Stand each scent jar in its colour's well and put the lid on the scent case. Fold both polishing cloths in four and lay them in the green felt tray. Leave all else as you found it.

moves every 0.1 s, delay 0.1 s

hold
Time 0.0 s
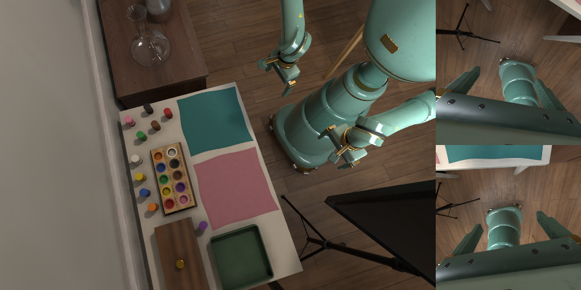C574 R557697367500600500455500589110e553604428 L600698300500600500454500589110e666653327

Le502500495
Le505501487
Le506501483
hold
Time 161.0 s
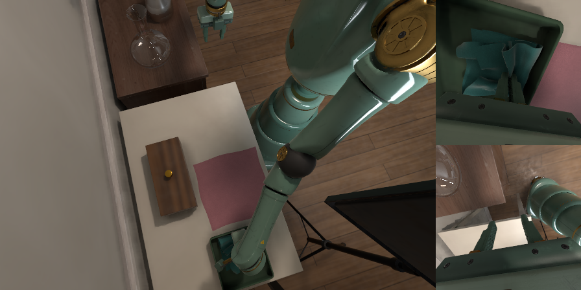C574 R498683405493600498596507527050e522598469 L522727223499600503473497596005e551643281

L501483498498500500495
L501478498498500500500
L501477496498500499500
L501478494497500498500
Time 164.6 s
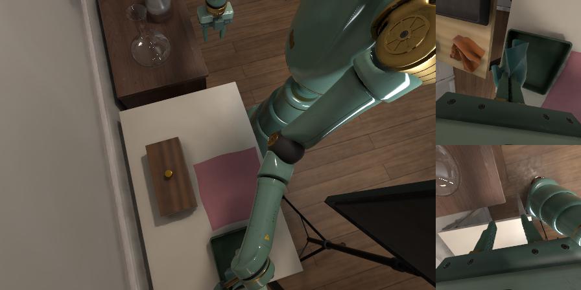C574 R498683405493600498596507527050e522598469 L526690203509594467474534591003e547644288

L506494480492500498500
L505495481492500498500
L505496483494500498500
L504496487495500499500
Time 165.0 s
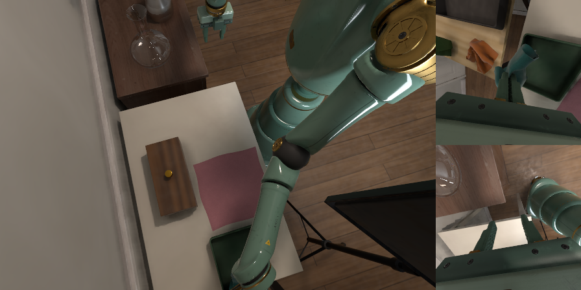C574 R498683405493600498596507527050e522598469 L528688195512590458476544587003e550644284

L502498491496500499500
L501499495
L501499498499500500500
hold
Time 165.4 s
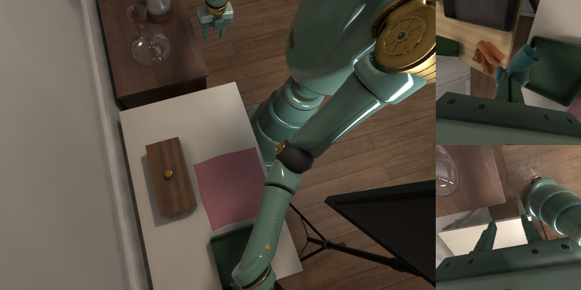C574 R498683405493600498596507527050e522598469 L528688192513588455476547585003e551644283

hold
hold
hold
hold
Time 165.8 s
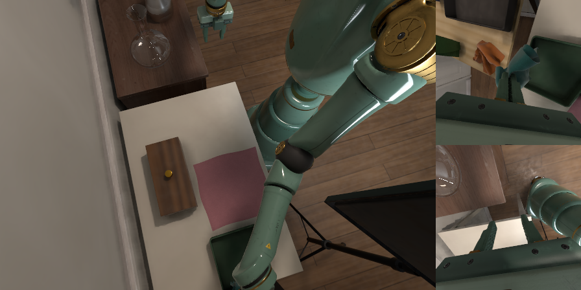C574 R498683405493600498596507527050e522598469 L529688192513588455476547585003e551644283

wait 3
L502501495
L503504491
L503507492
L501508497
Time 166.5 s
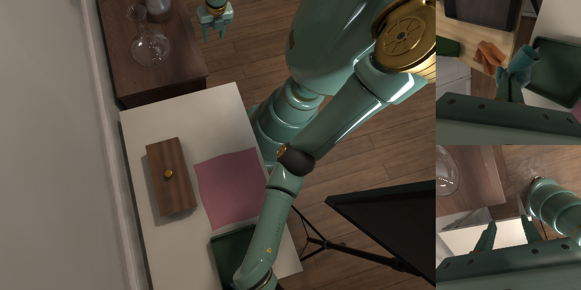C574 R498683405493600498596507527050e522598469 L529690190513588455476547585003e552644280

L499508505501500501500
L496509513502500501500
L495507518503500501500
L495505520504500501500
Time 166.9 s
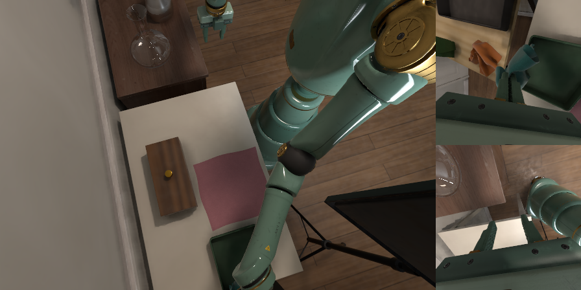C574 R498683405493600498596507527050e522598469 L528693194512590457475544586003e552645283

L495504522505500501500
L494503523506500502500
L494502522507500502500
L495503519507500501500
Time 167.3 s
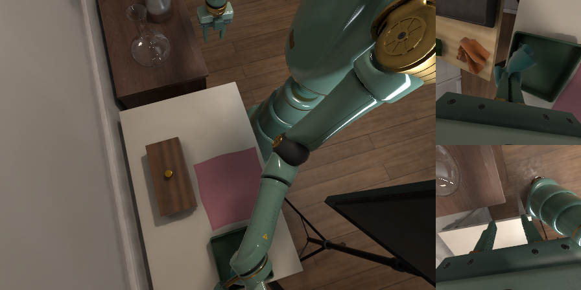C574 R498683405493600498596507527050e522598469 L525695204509593465474536590003e549646289

L496507514507500501500
L498510507507500502500
L500514501507500502500
L501516496507500502500
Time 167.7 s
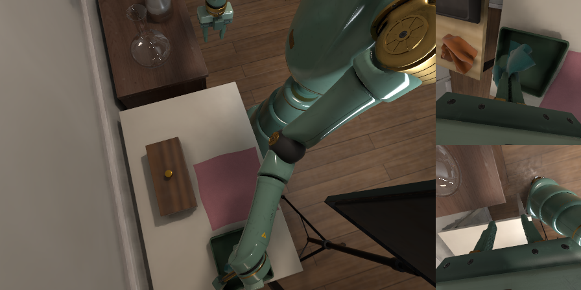C574 R498683405493600498596507527050e522598469 L524699207508597475474526593003e547644288

L502516494507500503500
L502514494506500502500
L501508497503500501500
L501502499501500501500
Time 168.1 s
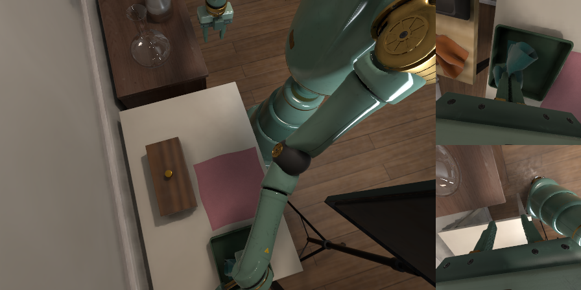C574 R498683405493600498596507527050e522598469 L525705205505598483473518595003e548642281

hold
hold
L500499500
hold
L501503497
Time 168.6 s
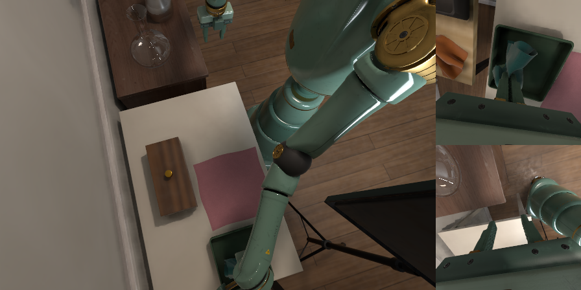C574 R498683405493600498596507527050e522598469 L525705205505599483473517595003e548642281

L502508494
L503510493
L502510495
L500510501
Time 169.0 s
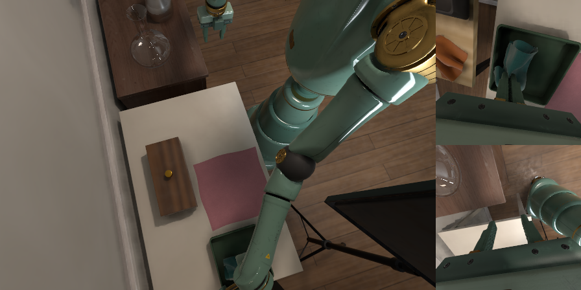C574 R498683405493600498596507527050e522598469 L526709203505599484473517595003e551641277

L498511508501500501500
L497512512503500501500
L496513513504500501500
L496514514505500502500
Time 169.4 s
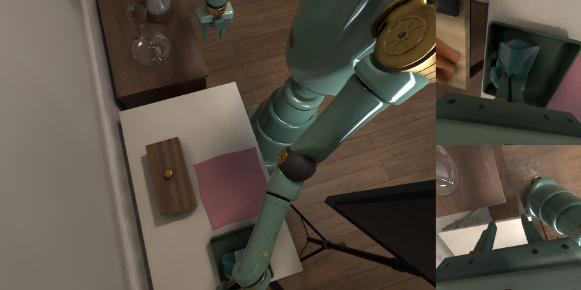C574 R498683405493600498596507527050e522598469 L524715207504599487473514595003e551642278

L496515515506500502500
L497514514506500502500
L498513511506500502500
L499512508505500501500
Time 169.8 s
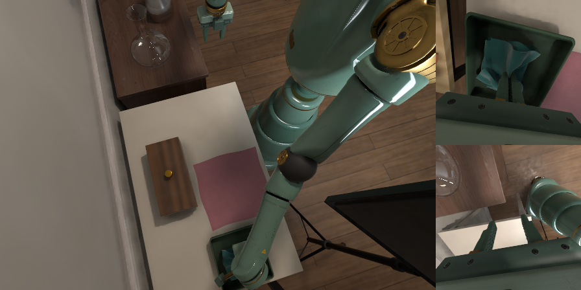C574 R498683405493600498596507527050e522598469 L523721213501600496473504596003e551641276

L499509505504500501500
L499505502503500501500
hold
hold
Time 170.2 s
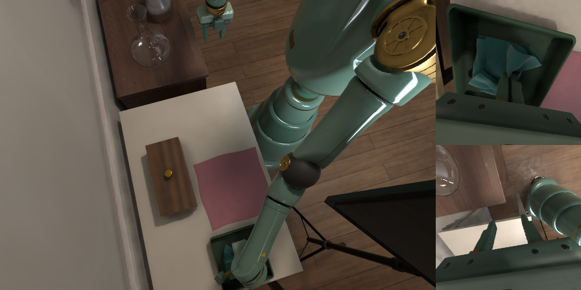C574 R498683405493600498596507527050e522598469 L523724214500600500473500596003e552639273

hold
L500500502500500500514
L499501504500500500516
L499501505
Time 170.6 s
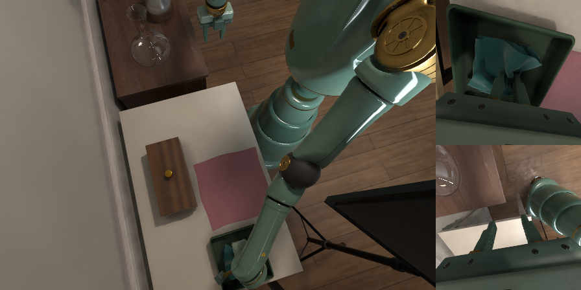C574 R498683405493600498596507527050e522598469 L522724215500600500473500596019e552640274

L500500505500500500511
L500500506
L500500506500500500510
L500500506
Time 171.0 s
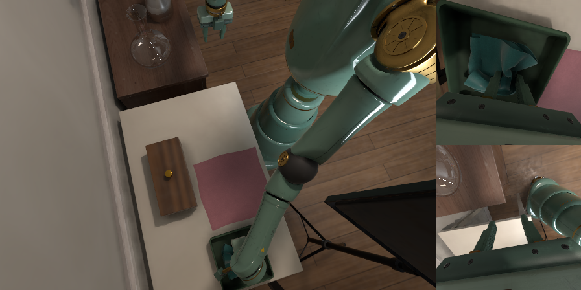C574 R498683405493600498596507527050e522598469 L522724217500600500473500596040e551641277

L500500506500500500510
L500499506
L501497506
L501492504
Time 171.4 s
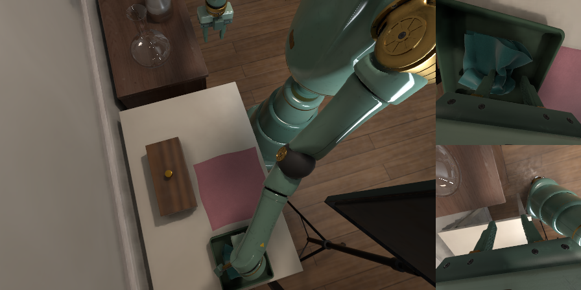C574 R498683405493600499596507527050e522598469 L522724220500600500473500596050e551643281

L501486502
L501480501
L501475501
L501475501
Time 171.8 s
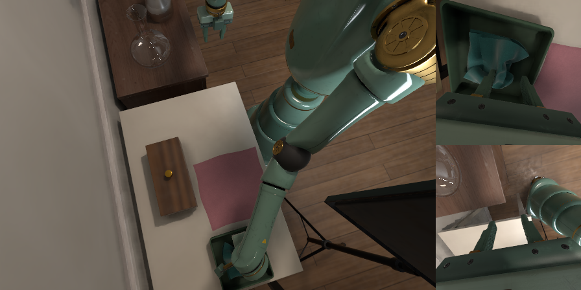C574 R498683405493600499596507527050e522598469 L522716220500600500473500596050e548644286

L501478500
L500487500
hold
hold
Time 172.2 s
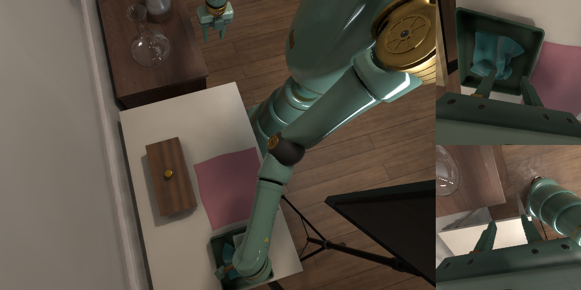C574 R498683405493600498596507527050e522598469 L522710220500600500473500596050e546644288

hold
hold
L500499499
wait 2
L500499500
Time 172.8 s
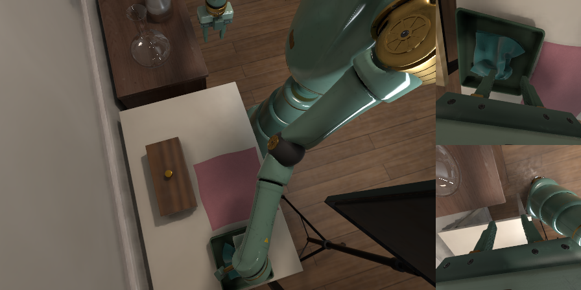C574 R498683405493600498596507527050e522598469 L522710220500600500473500596050e546643288

hold
hold
L504499495500500500497
L509499490500500500492
L513499485
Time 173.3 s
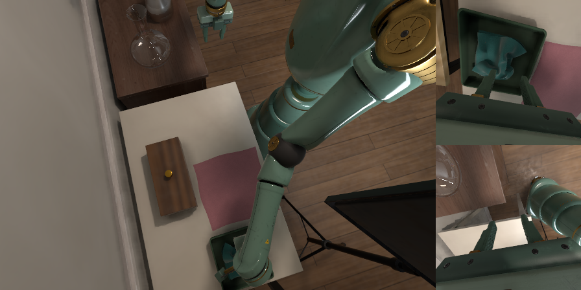C574 R498683405493600498596507527050e522598469 L524709218500600500473500596042e547643286

L516499481500500500495
L518498479
L517498481
L513498485
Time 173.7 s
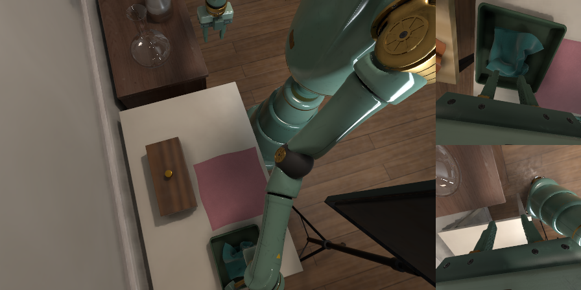C574 R498683405493600498596507527050e522598469 L531709209500600500473500596037e551642278

L509499490
hold
L501499499500500500503
hold
